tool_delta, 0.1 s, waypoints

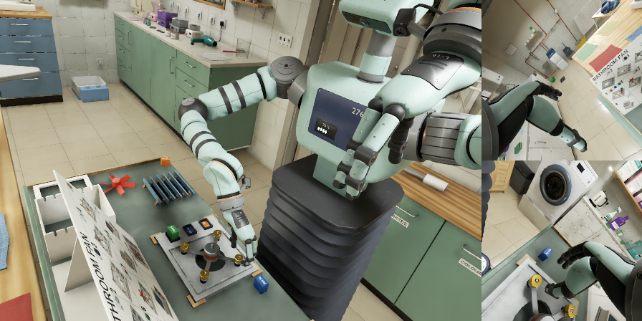R 78 570 538, 0 100 0, 56 0 -83, 42, tips 12 12 104, 18 66 105, 3 66 105. L 152 144 262, 0 100 0, 76 0 65, 81, tips 13 10 103, 18 -89 104, 3 -90 105. Base. Camera 1512, 7 51 86, 99 -14 0

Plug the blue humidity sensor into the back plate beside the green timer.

R512524503499500496501t500500500i500500500m500500500 L500500500500500500500 B500500500
